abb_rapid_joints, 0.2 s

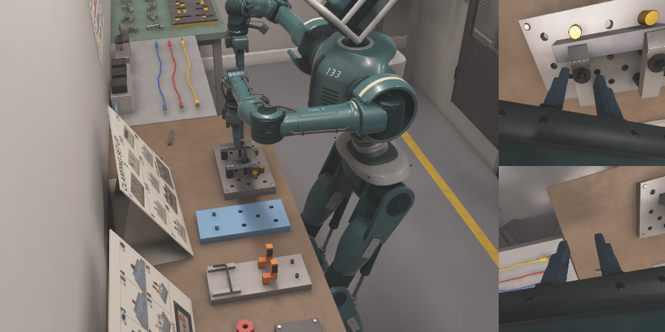R joints 114 91 -86 134 -70 110 -125, 267 -348 227, 0 0 -100, 15 99 0, 35. L joints 91 -6 -94 90 91 -86 65, 348 -121 95, 0 0 -100, 51 86 0, 34. Torso joints 424. Base. Camera 776 1389 1108, -24 -78 -58, -95 31 -3
T_ROB_R: MoveAbsJ [113.9,91.0,-85.8,134.4,-69.7,110.1,-124.6], vmax, fine, tool0;
T_ROB_R: g_MoveTo 35.4;
T_ROB_L: MoveAbsJ [90.7,-5.5,-93.7,89.9,90.8,-86.0,64.6], vmax, fine, tool0;
T_ROB_L: g_MoveTo 34.2;
Set_torso [424.2];
Set_base [0.0,0.0,0.0];

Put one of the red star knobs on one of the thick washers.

T_ROB_R: MoveAbsJ [113.9,91.0,-85.9,134.4,-69.8,110.1,-124.5], vmax, fine, tool0;
T_ROB_L: MoveAbsJ [93.9,-4.7,-91.8,90.7,93.9,-87.6,65.0], vmax, fine, tool0;
